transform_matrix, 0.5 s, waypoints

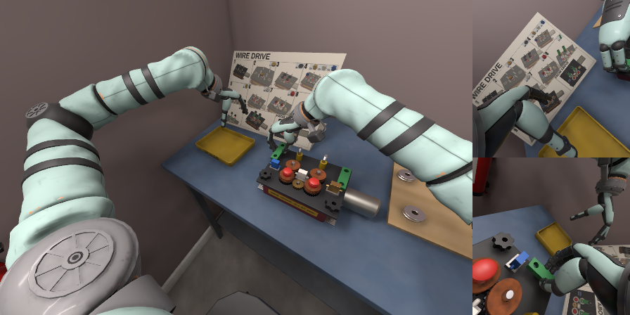R 527 172 90, 0 0 -100, 5 100 0, 15, tips 13 26 104, 20 54 105, 6 54 105. L 554 344 142, 0 0 -100, -97 22 0, 81, tips 13 10 103, 20 -89 104, 5 -90 105. Base. Camera 191 52 415, 54 47 -70, 55 -83 -13
right matrix: -0.998 0.055 0.002 0.527 0.055 0.998 -0.003 0.172 -0.003 -0.002 -1.000 0.090; gripper: 0.015; thumb: 0.013 0.026 0.104; index: 0.020 0.054 0.105; middle: 0.006 0.054 0.105
left matrix: -0.225 -0.974 -0.002 0.554 -0.974 0.225 -0.004 0.344 0.004 0.001 -1.000 0.142; gripper: 0.081; thumb: 0.013 0.010 0.103; index: 0.020 -0.089 0.104; middle: 0.005 -0.090 0.105
base: 0.000 0.000 0.000

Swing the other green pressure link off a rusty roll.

right matrix: -0.999 0.047 0.001 0.527 0.047 0.999 -0.004 0.174 -0.001 -0.004 -1.000 0.075; gripper: 0.001; thumb: 0.014 0.039 0.100; index: 0.019 0.048 0.103; middle: 0.005 0.047 0.102
